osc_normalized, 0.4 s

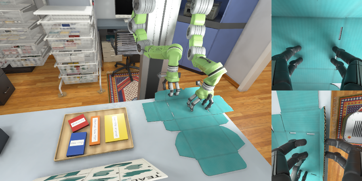R 468 -81 935, 27 0 -96, -96 -1 -27, 42, tips 18 -31 131, 18 28 130, -18 28 130, -18 -30 131. L 562 74 897, 1 -1 -100, -1 100 -1, 81, tips 18 48 146, 18 -48 146, -18 -47 146, -18 48 146. Base. Camera 1049 -426 1500, -74 16 -65, 17 98 5

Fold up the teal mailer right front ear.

[-0.011, -0.363, -0.150, 0.001, 0.094, -0.001, 0.29, 0.000, 0.000, 0.000, 0.000, 0.000, 0.000, 0.000, 0.007, 0.003, 0.000, 0.000, 0.000, 0.000, 0.000, 0.000, 0.000, 0.000, 0.000, -0.27, 0.000, 0.000, 0.000, 0.000, 0.008, 0.003, 0.000, 0.000, 0.000, 0.000, 0.000, 0.000, 0.000, 0.000, 0.000]
